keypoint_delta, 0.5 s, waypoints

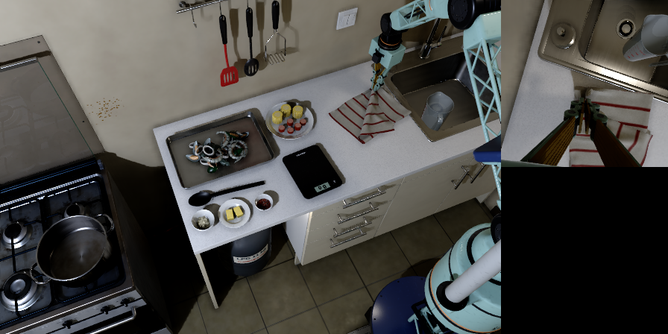R 519 1432 1363, 0 100 0, 54 0 -84, 2. Base. Camera 1537, -3 84 55, 100 3 0

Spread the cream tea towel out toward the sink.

R490521513491499516510500487
